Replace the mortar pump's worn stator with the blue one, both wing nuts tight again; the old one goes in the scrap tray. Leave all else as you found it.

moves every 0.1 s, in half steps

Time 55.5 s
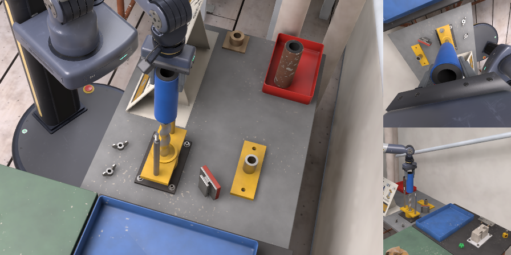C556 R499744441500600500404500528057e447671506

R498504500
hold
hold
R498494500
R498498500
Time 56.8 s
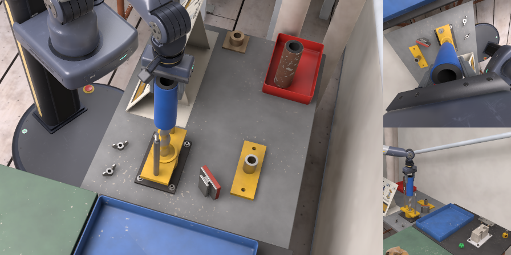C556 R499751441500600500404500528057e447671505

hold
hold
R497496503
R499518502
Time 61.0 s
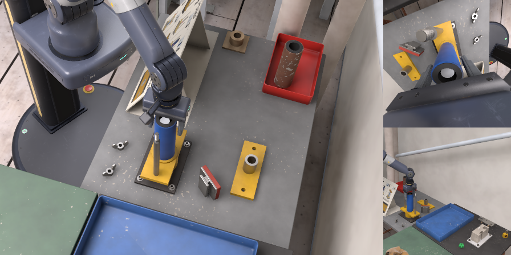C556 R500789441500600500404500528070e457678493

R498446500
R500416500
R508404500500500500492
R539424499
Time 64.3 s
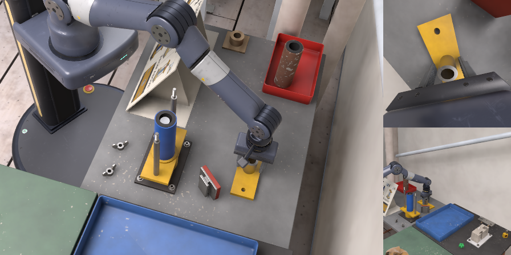C556 R562830437500600500404500528052e501729478

R498498500500500500460
R498498500500500500460
R498498500500500500490
R498498500500500500490
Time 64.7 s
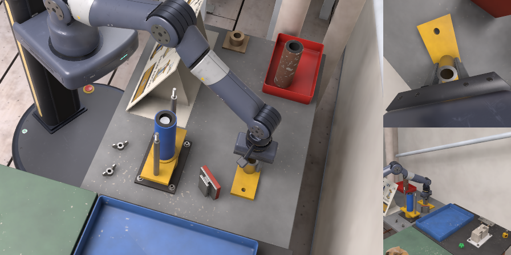C556 R562830437500600500404500528038e501729478

R498498500500500500490
hold
hold
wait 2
R500484500
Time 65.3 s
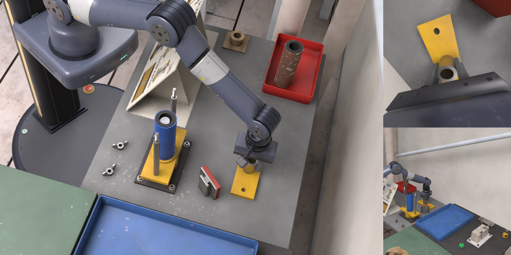C556 R561830437500600500404500528038e501728478

R498464500
R498428499
R494396500
R482368500
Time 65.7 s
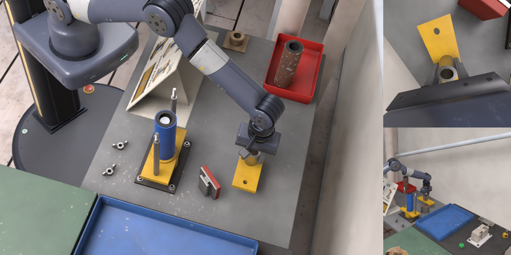C556 R561815437500600500404500528038e498721480

R469358501
R455362503
R439372505
R425382504
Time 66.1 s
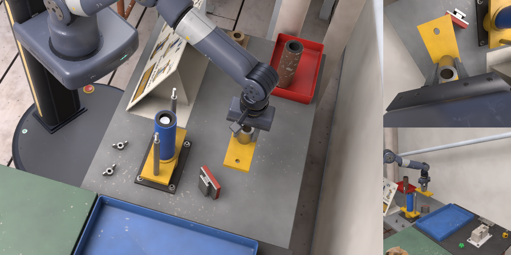C556 R550788438500600500404500528038e487702485

R415388505
R403398508
R397406509
R393410508
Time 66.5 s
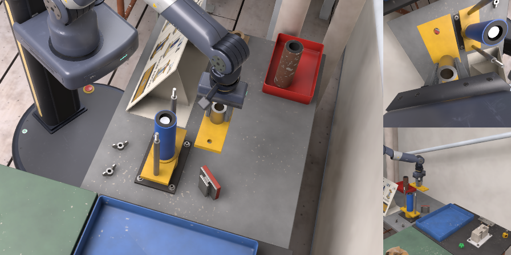C556 R529768439500600500404500528038e470685492

R392412506
R392414506
R397422507
R411458508
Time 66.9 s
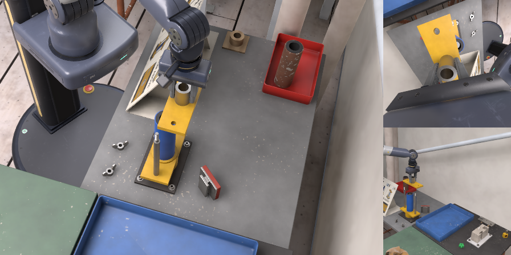C556 R507752441500600500404501528038e453674501

R430500507
R462532503
R484540500
R496526501
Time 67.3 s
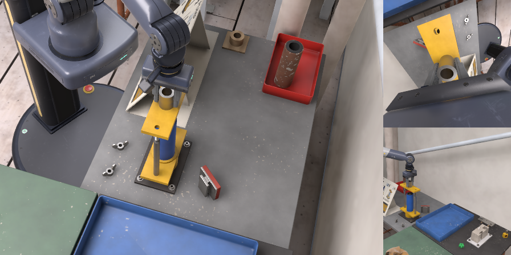C556 R500760441500600500404500528038e449672503

hold
hold
hold
hold
R498496500
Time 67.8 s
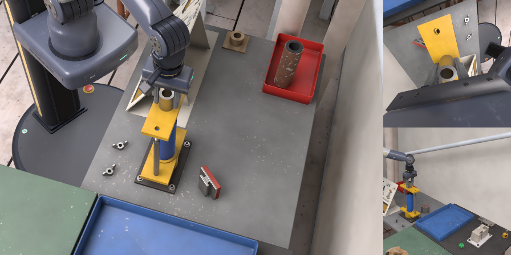C556 R500761441500600500404500528038e449672503

R498500500
R496502501
R497500503
R497500503
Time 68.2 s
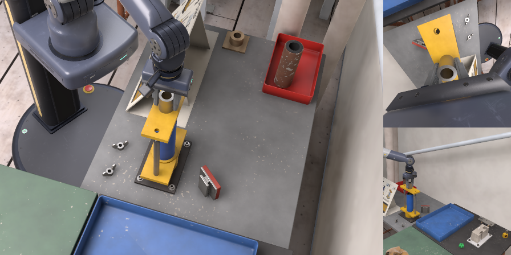C556 R500763441500600500404500528038e449673502

R498502500
R498502500
R498500500
R499500502
